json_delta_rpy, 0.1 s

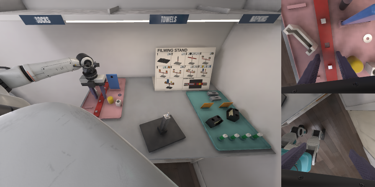R 281 -264 1108, -17 0 -99, 2 -100 0, 128. L 310 535 888, 0 0 -100, 65 -76 0, 48. Base. Head 38 45. Camera 134 50 1358, 56 44 -71, 62 -79 0

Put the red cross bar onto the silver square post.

{"left": {"position": {"x": 0.0, "y": 0.0, "z": -1.3}}}
